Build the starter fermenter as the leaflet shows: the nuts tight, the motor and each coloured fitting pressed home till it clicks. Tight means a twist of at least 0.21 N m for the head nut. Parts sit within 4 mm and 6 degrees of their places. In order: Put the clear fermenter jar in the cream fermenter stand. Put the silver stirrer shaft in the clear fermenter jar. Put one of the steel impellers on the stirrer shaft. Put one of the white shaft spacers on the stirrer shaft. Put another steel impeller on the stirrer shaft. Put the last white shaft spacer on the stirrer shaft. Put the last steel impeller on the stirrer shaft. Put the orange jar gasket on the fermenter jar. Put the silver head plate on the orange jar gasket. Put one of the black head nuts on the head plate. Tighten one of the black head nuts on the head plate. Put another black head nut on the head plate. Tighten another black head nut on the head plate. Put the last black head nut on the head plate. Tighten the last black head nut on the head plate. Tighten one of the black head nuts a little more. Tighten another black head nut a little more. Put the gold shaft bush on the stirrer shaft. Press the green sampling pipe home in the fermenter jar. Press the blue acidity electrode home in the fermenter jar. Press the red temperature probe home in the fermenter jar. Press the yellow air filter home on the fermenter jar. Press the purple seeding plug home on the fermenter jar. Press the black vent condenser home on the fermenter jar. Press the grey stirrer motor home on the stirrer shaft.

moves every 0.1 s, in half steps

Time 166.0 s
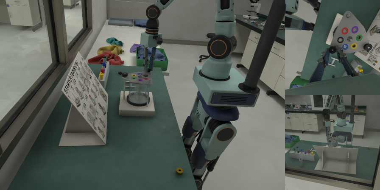C530 R516606513500600500421500439027e577475497

R502500501500586500500
R502500501500604500500
R500500500500608500500
R500500500500608500500
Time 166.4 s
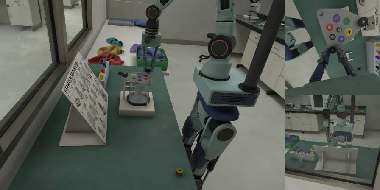C530 R516606513500600500401500510026e577475496

R500500500500606500500
R502500501500606500500
R502500501500606500500
R500500503500606500500
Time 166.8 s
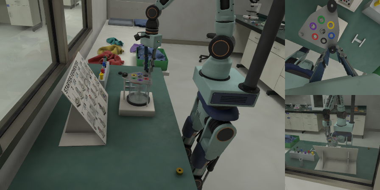C530 R516606513500600500438500579026e576475495

R500500503500606500500
R502500501500606500500
R503500502500606500500
R503500502500606500500
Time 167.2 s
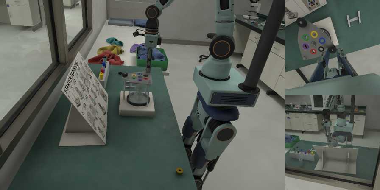C530 R516606513500600500513500599026e576475494

R502500501500606500500
R502500501500608500500e500500503
R502500501500606500500
R500500503500606500500
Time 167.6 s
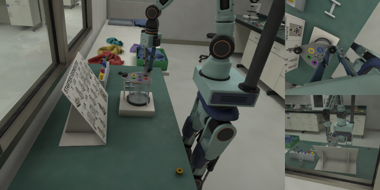C530 R516606513500600500580500560026e576475494

R500502503500606500500
R500502503500606500500
R502502501500606500500
R502502501500606500500
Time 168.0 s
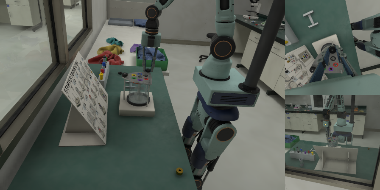C530 R516606513500600500599500484026e575475493

R500502500500606500500
R499502502500606500500
R500502503500606500500
R499500502500604500500
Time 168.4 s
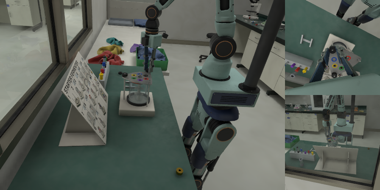C530 R516606513500600500557500418026e575475492

R500500500500598500500
R500500500500560500500
R500500500500520500500
R500500500500504500500
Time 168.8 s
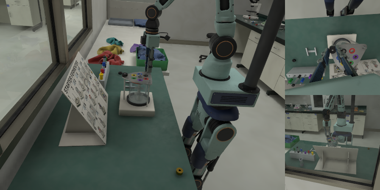C530 R516606513500600500524500403026e575475491

hold
hold
R500500500500498500515
R500500500500492500512
R500500500500456500500
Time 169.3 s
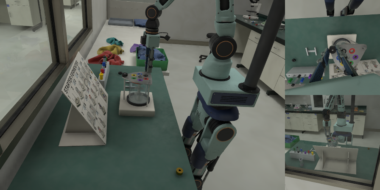C530 R516606513500600500526500403032e575475491

R500500500500416500500
R500500500500398500500
R500500500500396500500
R500500500500396500500
